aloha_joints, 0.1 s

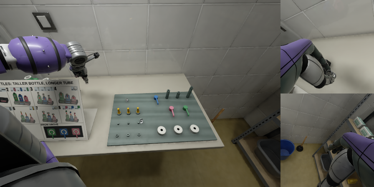R joints 96 84 -40 109 -95 89 -157, 439 -400 408, 0 0 -100, 100 0 0, 96, tips 15 -12 123, 21 106 124, 4 106 125, -13 107 122. L joints 104 98 -98 103 51 -76 97, 343 607 153, -1 -3 -100, -13 -99 3, 4, tips 15 -33 124, 16 -59 125, 6 -45 63, -11 -42 56. Torso joints 466. Base. Head 37 46. Camera 134 49 556, 56 42 -72, 60 -80 0
[1.817, 1.707, -1.718, 1.791, 0.887, -1.329, 1.695, 0.04, 0.015, -0.033, 0.124, 0.016, -0.059, 0.125, 0.006, -0.045, 0.063, -0.011, -0.042, 0.056, 1.679, 1.460, -0.697, 1.903, -1.666, 1.561, -2.739, 1.00, 0.015, -0.012, 0.123, 0.021, 0.106, 0.124, 0.004, 0.106, 0.125, -0.013, 0.107, 0.122, 0.466, 0.000, 0.000, 0.000, 0.648, 0.797]

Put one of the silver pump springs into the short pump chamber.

[1.915, 1.766, -1.782, 1.694, 0.901, -1.311, 1.601, 0.00, 0.016, -0.040, 0.122, 0.017, -0.052, 0.123, 0.006, -0.045, 0.063, -0.011, -0.042, 0.056, 1.676, 1.461, -0.699, 1.904, -1.668, 1.558, -2.739, 1.00, 0.015, -0.012, 0.123, 0.021, 0.106, 0.124, 0.004, 0.106, 0.125, -0.013, 0.107, 0.122, 0.467, 0.000, 0.000, 0.000, 0.647, 0.796]
